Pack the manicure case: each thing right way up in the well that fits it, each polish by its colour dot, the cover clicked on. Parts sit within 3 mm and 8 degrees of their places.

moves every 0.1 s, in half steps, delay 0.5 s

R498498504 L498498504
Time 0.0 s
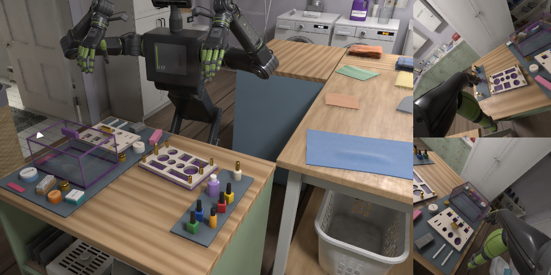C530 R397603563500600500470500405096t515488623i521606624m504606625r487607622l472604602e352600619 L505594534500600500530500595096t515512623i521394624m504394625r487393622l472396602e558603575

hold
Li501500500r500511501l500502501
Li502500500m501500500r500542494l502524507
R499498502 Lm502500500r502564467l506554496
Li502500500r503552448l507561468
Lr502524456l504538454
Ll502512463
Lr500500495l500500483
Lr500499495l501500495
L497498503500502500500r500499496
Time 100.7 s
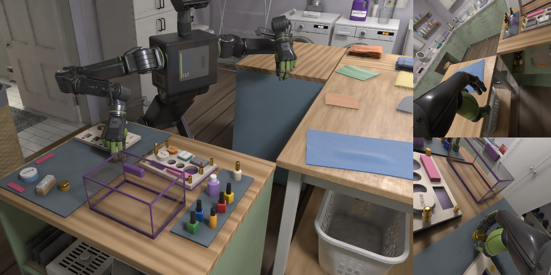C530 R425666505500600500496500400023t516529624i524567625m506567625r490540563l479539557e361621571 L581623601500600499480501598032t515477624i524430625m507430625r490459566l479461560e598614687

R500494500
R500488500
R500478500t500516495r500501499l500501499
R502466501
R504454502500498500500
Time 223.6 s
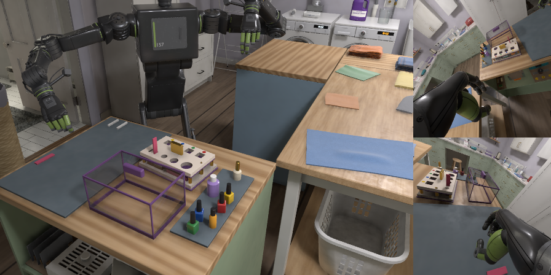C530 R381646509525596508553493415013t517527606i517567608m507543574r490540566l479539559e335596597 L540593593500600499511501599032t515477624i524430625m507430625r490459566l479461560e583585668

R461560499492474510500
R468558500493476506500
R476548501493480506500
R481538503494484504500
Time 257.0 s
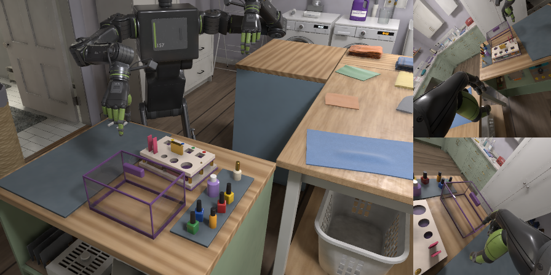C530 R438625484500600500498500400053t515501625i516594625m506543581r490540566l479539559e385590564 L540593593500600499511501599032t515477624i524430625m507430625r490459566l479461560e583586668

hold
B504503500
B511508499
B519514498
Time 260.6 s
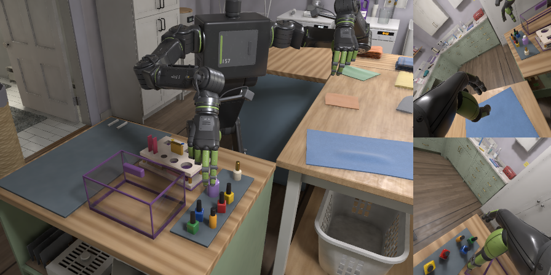C530 R506625428500600500494500400096t515488623i523606624m506606625r490540566l479539559e456590509 L612593533500600499515501599032t515477624i524430625m507430625r490459566l479461560e658586606

R502538496t500510500i500490500m500491500
R502544494500498500500i500488500m500488500
R502550494t500504498i500488500m500488500
R502548494t500510500i500488500m500488500
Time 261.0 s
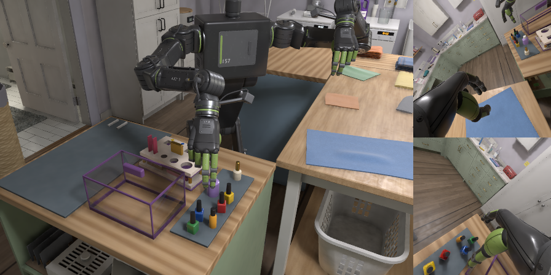C530 R506627427500600500494500400095t515491624i523600625m506602625r490540566l479539559e457591509 L613593533500600499515501599032t515477624i524430625m507430625r490459566l479461560e658586606

R503542497t500512500i500488500m500488500
R501532498t500512500i500489500m500488500
R498526499t500510500i500495500m500489500
R498518499t500510500i500495500m500495500
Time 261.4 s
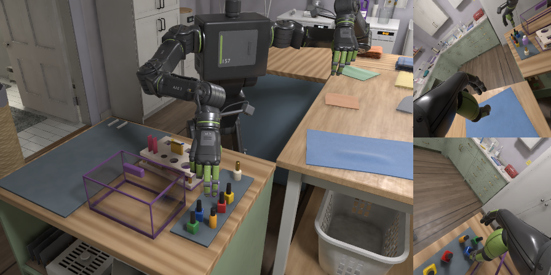C530 R507636426500600500495500400071t515503625i523589625m506591625r490540566l479539559e459595509 L612593533500600499515501599032t515477624i524430625m507430625r490459566l479461560e658586606

R500512500t500501500i500498500
Rt501505499i500494499m500496499r500500498l500500499
R499500502t500501500i500499500m500498500r501500500l500500501
Rt501507499i500497500m500496499r500500499l500500499
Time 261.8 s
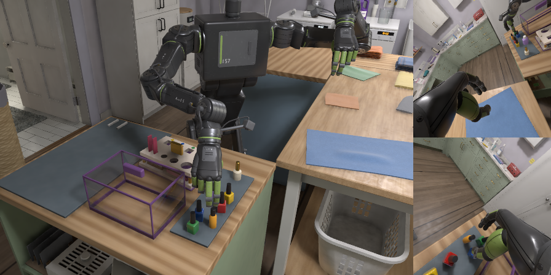C530 R508646424500600500495500400045t515515624i523573625m506575625r490540566l479539559e461599510 L612593533500600499515501599032t515477624i524430625m507430625r490459566l479461560e658586606

Rt500501500i500501500m500501500r500500501l500500501
Ri500501500
hold
hold
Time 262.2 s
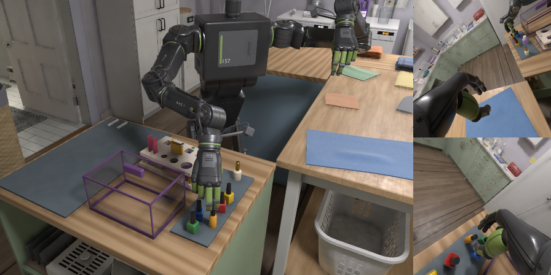C530 R508649424500600500495500400033t515521624i523569625m506570625r490540566l479539559e462601510 L612593533500600499515501599032t515477624i524430625m507430625r490459566l479461560e658586606

R499502502500498500500
R499506502
R499512502
R499516502
R499520502500498500500
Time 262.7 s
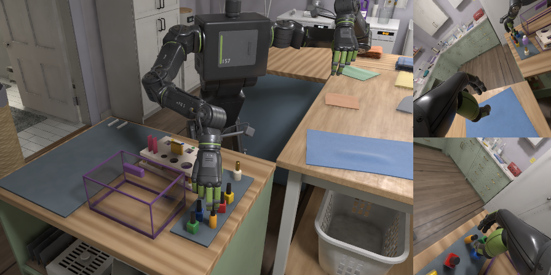C530 R508649424500600500495500400029t515525624i523568625m506568625r490540566l479539560e462601510 L612593533500600499515501599032t515477624i524430625m507430625r490459566l479461560e658586606

R499520502
R499514502
R499510502
hold
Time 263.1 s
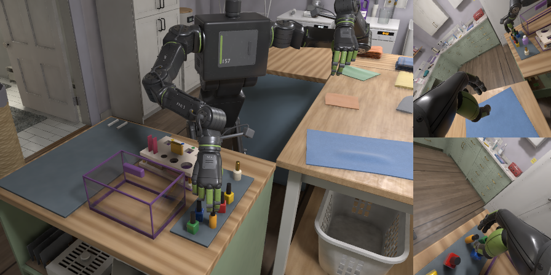C530 R508651424500600500496500400029t515525624i523568625m506569625r490540566l479539560e462601510 L612593533500600499515501599032t515477624i524430625m507430625r490459566l479461560e658586606

hold
Rt500504500i500496500m500496500
hold
R497498503i500496500m500496500
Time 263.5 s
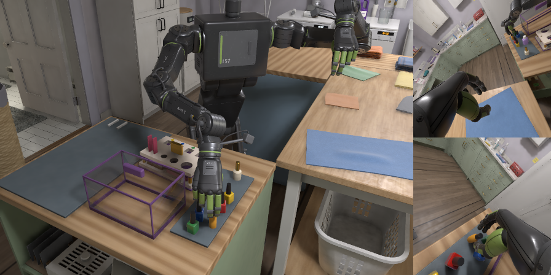C530 R509655424500600501497501400029t515525624i523568625m506569625r490540566l479539560e463603510 L612593533500600499515501599032t515477624i524430625m507430625r490459566l479461560e658586606

Rt500503500i500496500m500496500
Rt500503500i500496500m500496500
Ri500495500m500496500
Rt499503500i500495500m500495500
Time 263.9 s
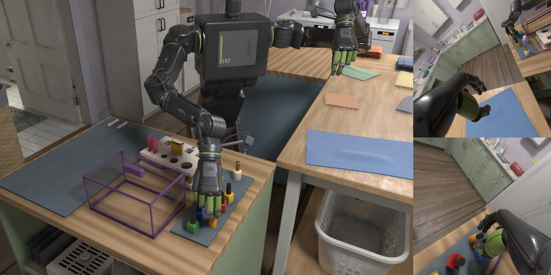C530 R509656424500600501497501400028t515525624i523568625m506568625r490540566l479539560e463604510 L612593533500600499515501599032t515477624i524430625m507430625r490459566l479461560e658586606

Rt499503500i500495500m500495500
Rt500503500i500495500m500495500
Rt500504500i500495500m500495500
Rt500499500i500495500m500499500
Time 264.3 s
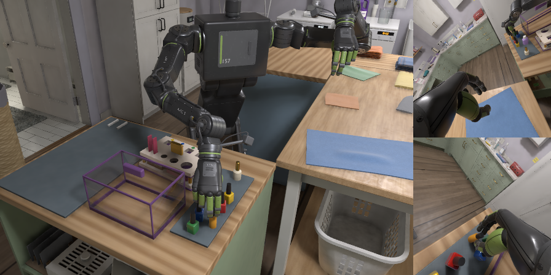C530 R509656424500600500497500400018t516530624i523562625m506562625r490540566l479539560e463604510 L612593533500600499515501599032t515477624i524430625m507430625r490459566l479461560e658586606

Rt500503499i500498499m500499499
Rt501509497i499497498m500497498r500500498l500500498
Rt502514496i499497498m500495498r500500497l501500497
Rt501510497m500496498
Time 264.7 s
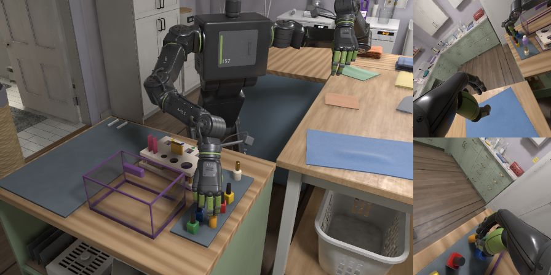C530 R509656424500600501497501400009t515532624i524557626m506557625r490540566l479539560e463604510 L612593533500600499515501599032t515477624i524430625m507430625r490459566l479461560e658586606

Ri499495498m499495498r500500497l501501497
Rr500500497
R499496502t501509498l500500498
R499490502r500500497l500500498
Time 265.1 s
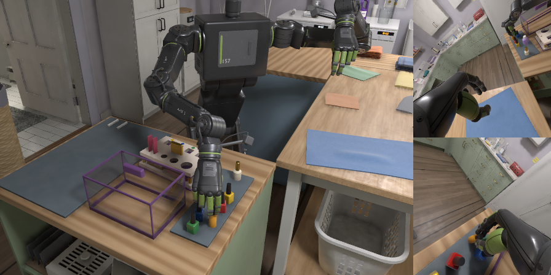C530 R509656424500600500497500400008t515533624i524554625m506556625r490540566l478539559e463604510 L612593533500600499515501599032t515477624i524430625m507430625r490459566l479461560e658586606

R499484502t501510497l500500498
R497476501i498494498r500501497l500501498e500484496
R497466503t501511497l500501498
R497456503m500494497r500501498l500501498
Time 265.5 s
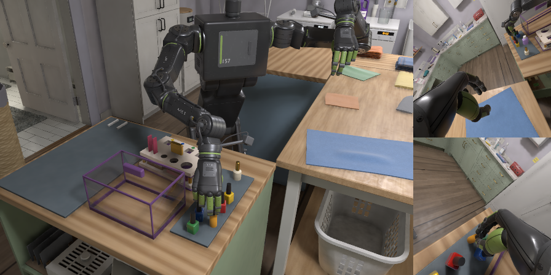C530 R509656424500600501497501400006t515534624i524555625m506555625r490540562l479540556e463604510 L612593533500600499515501599032t515477624i524430625m507430625r490459566l479461560e658586606

R498448504
R500438506r499501499l500501499
R497434512
R494446534t501512496i499493497r499501499
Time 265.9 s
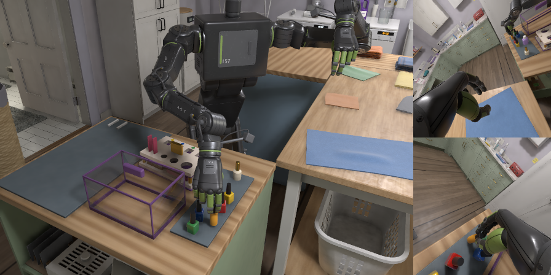C530 R509653424500600500497500400006t515535624i524555625m506555625r490540559l479540553e463602510 L612593533500600499515501599032t515477624i524430625m507430625r490459566l479461560e658586606

R491462559r500502499
R487480573e444498516
R488492577e445500518
R489496580
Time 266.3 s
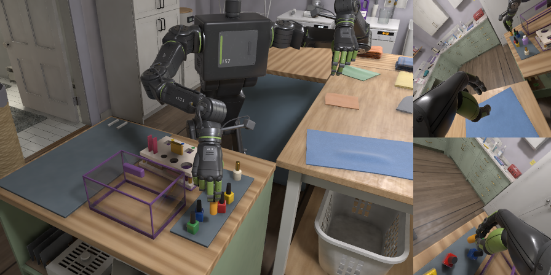C530 R509642424500600500497500400006t515535624i523555625m506555625r490541557l478541551e461598509 L612593533500600499515501599032t515477624i524430625m507430625r490459566l479461560e658586606

R486498581
R483498577
R479500578502502501500
R470500574
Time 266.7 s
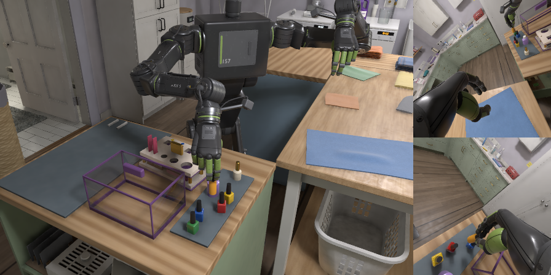C530 R507634435500600500497500400005t515535624i524555625m506555625r490543556l478542551e451596511 L612593533500600499515501599032t515477624i524430625m507430625r490459566l479461560e658586606

R459500569
R451502562501500498500e441492538
R446504558e439488544
R440504556
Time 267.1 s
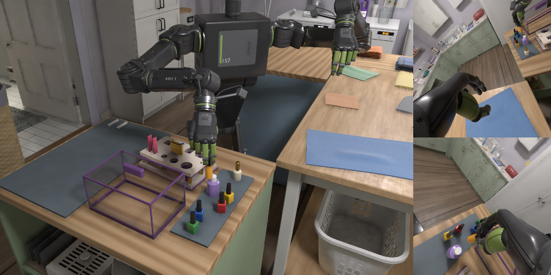C530 R504633452500600500497500400005t515535624i524555625m506555625r490543556l478542551e439597516 L612593533500600499515501599032t515477624i524430625m507430625r490459566l479461560e658586606

R437502554
R438504552
R439504553
R441502549
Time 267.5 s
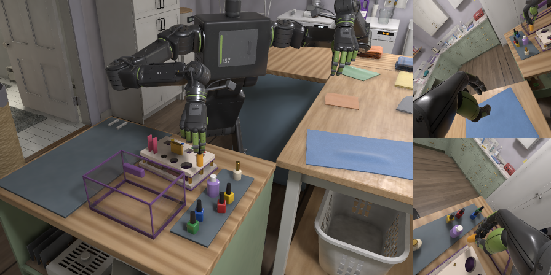C530 R496634467500600499496499400005t515535624i524555625m506555625r490543556l478542551e427596524 L612593533500600499515501599032t515477624i524430625m507430625r490459566l479461560e658586606

R445500544
R452502539
R458508533
R472518521502502501500
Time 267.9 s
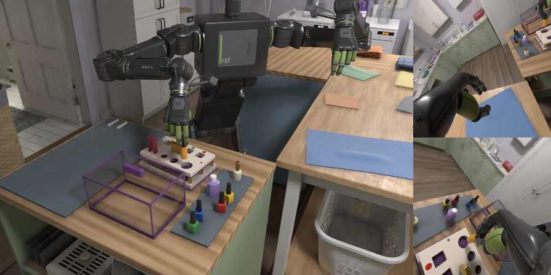C530 R483635478500600500496500400005t515535624i524555625m506555625r490543556l478542551e414593536 L612593533500600499515501599032t515477624i524430625m507430625r490459566l479461560e658586606

R487524512
R496522505
R497514503
R499506502
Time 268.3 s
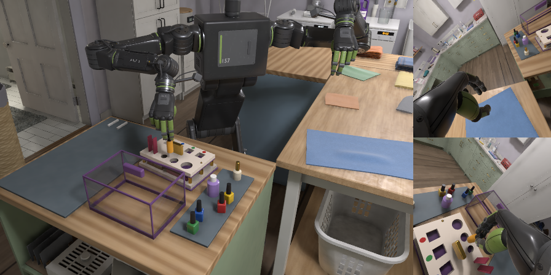C530 R471635488500600500496500400005t515535624i524555625m506555625r490543556l478542551e404587550 L612593533500600499515501599032t515477624i524430625m507430625r490459566l479461560e658586606

hold
hold
hold
hold
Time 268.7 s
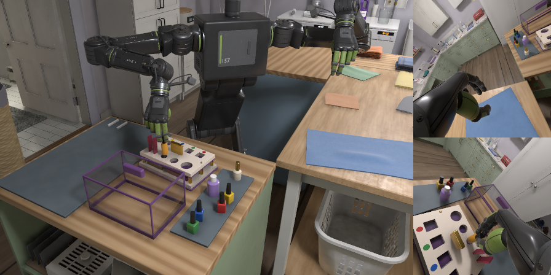C530 R467640491500600501495501400005t515535624i524555625m506555625r490543556l478542551e402586554 L612593533500600499515501599032t515477624i524430625m507430625r490459566l479461560e658586606

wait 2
R501498503
hold
R502498501
hold
R499496502498500499500
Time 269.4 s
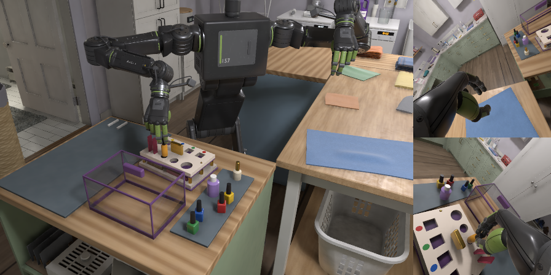C530 R467641490500600501495501400005t515535624i524555625m506555625r490543556l478542551e402586554 L612593533500600499515501599032t515477624i524430625m507430625r490459566l479461560e658586606

hold
R498500504
R497502501
R496502498t501510497i498494498
R494500498
Rm500495497
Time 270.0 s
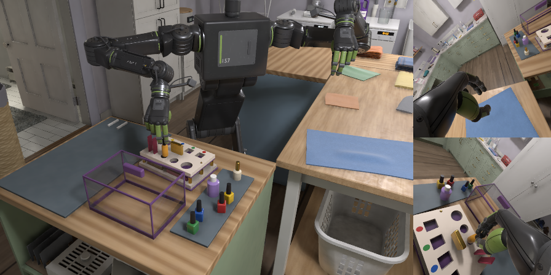C530 R467641490500600500495500400005t515535624i524555625m506555625r490543556l478542551e402586554 L612593533500600499515501599032t515477624i524430625m507430625r490459566l479461560e658586606

hold
hold
Rm500495498
hold
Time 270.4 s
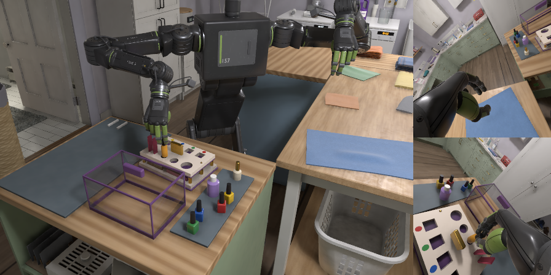C530 R467642490500600500495500400005t515535624i524555625m506555625r490543556l478542551e402586555 L612593533500600499515501599032t515477624i524430625m507430625r490459566l479461560e658586606

hold
hold
R498500504
hold
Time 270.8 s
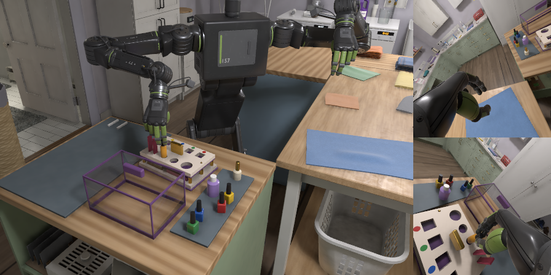C530 R466642490500600500495500400005t515535624i523555625m506555625r490543556l478542551e401586555 L612593533500600499515501599032t515477624i524430625m507430625r490459566l479461560e658586606

R498500504
R498500504
R501502503
R501502503
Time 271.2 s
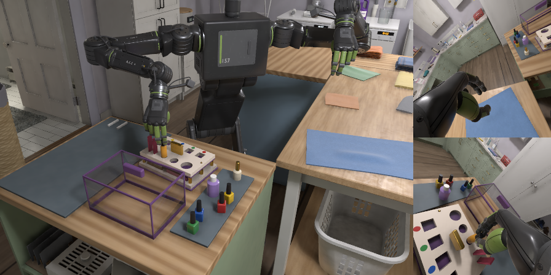C530 R466642490500600500495500400005t515535624i523555625m506556625r490543556l478542551e401586555 L612593533500600499515501599032t515477624i524430625m507430625r490459566l479461560e658586606

R499504502
R499504502
R500504500
R500504500
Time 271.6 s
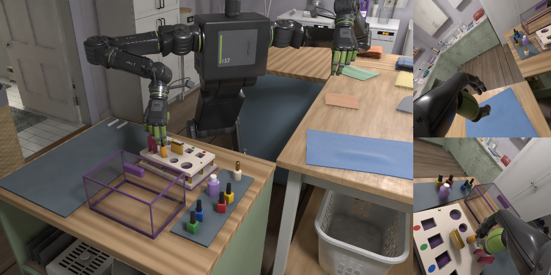C530 R466643490500600500495500400005t515535624i523555625m506556625r490543556l478542551e401586555 L612593533500600499515501599032t515477624i524430625m507430625r490459566l479461560e658586606

R501506503
R500506504
R500504504
R499502502
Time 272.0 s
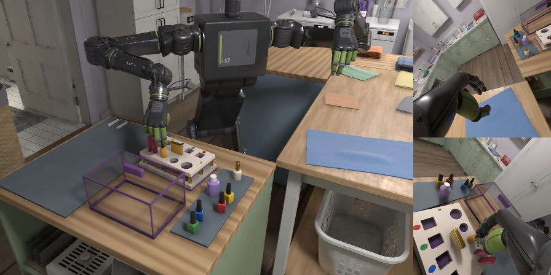C530 R466644490501600500495500400005t515535624i523555625m506556625r490543556l478542551e401586555 L612593533500600499515501599032t515477624i524430625m507430625r490459566l479461560e658586606

hold
R499500502
hold
R501500503
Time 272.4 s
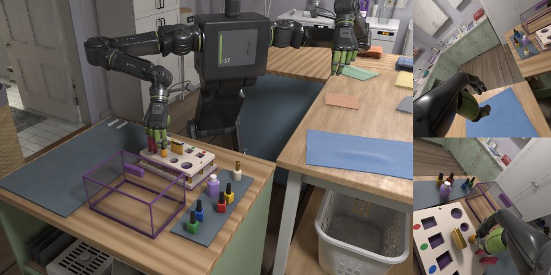C530 R466645490500600500495500400005t515535624i523555625m507556625r490543556l478542551e402586555 L612593533500600499515501599032t515477624i524430625m507430625r490459566l479461560e658586606

R499498502
hold
hold
hold
hold
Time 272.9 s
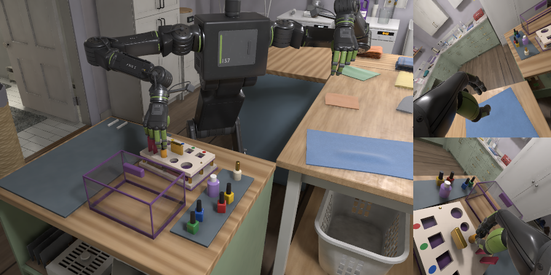C530 R466646490500600500495500400005t515535624i523555625m506556625r490543556l478542551e402586555 L612593533500600499515501599032t515477624i524430625m507430625r490459566l479461560e658586606

hold
Rt500505499i499497499m500497499
Rt500501500i500499500m500499500
Rt500498500i500502500m500502500
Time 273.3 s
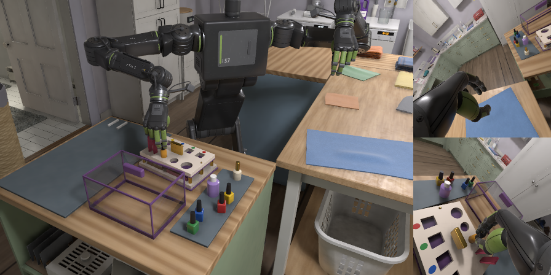C530 R466646490500600500495500400005t515535624i523555625m507556625r490543556l478542551e402586555 L612593533500600499515501599032t515477624i524430625m507430625r490459566l479461560e658586606

Rt500496500i500504500m500504500
Rt500492500i501510500m500510500r500499502l500499501
Ri500511500m500510500r500498504l501498503
Rt500497500i500507500m500506500r500497505l501497504
Ri499502500r500499506l501499505
R501494503t500501500i500499500
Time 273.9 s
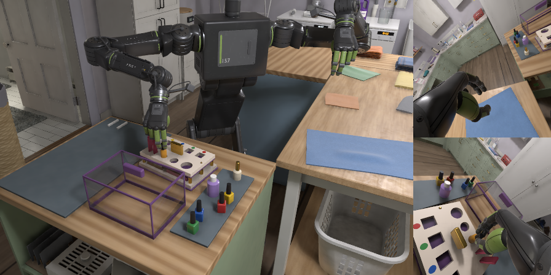C530 R466646490500600500495500400008t515533624i524556626m507556626r490543556l478542551e401586555 L612593533500600499515501599032t515477624i524430625m507430625r490459566l479461560e658586606

R501488503r500501503l500499503
R500482500r500500502l500500502
R499474502r500500502l500500502
R499470502
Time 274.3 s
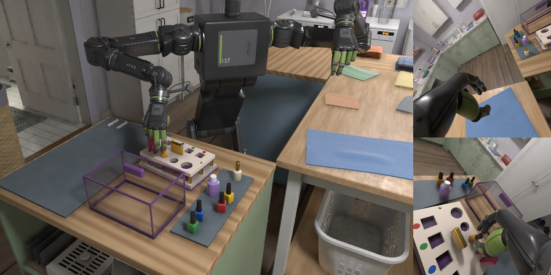C530 R466646490500600500495500400025t515526624i524567625m507566625r490541559l479540554e401586555 L612593533500600499515501599032t515477624i524430625m507430625r490459566l479461560e658586606

R499468502r500499501l500500501
R497470501r500499501
R499476502
R501484503
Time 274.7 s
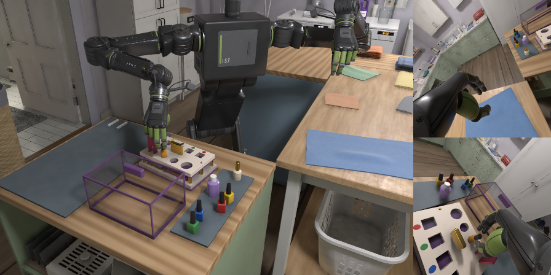C530 R466644490501600500495500400024t515527624i524566625m507566625r490541564l479539558e401586555 L612593533500600499515501599032t515477624i524430625m507430625r490459566l479461560e658586606

hold
R499496502
hold
hold
